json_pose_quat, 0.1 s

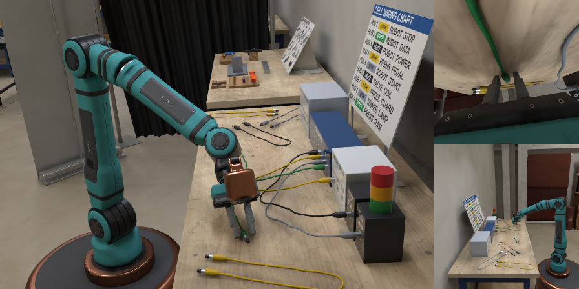R 580 -435 16, 24 -66 -71, 94 34 0, 28. Base. Camera 674 -1350 608, -14 92 -37, 99 12 -8
{"arm": {"position": [0.580, -0.435, 0.016], "rotation": [0.313, 0.532, 0.756, -0.219], "gripper": 0.028}, "base": [0.000, 0.000, 0.000]}

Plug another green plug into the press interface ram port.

{"arm": {"position": [0.580, -0.435, 0.015]}}
